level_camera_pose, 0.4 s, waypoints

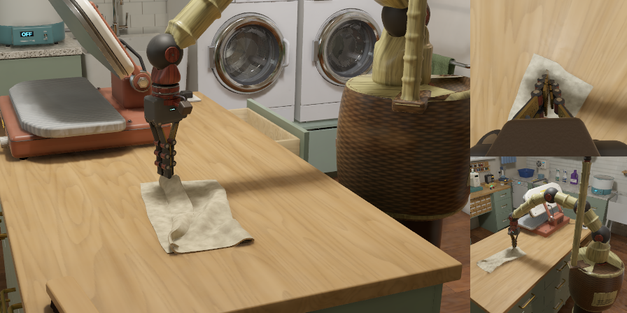R -159 554 1574, -1 100 0, 76 1 65, 1. Camera 1505, 0 32 95, 100 0 0
R460638643499600500576501565001

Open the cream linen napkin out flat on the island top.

R459636644499600500582501558000
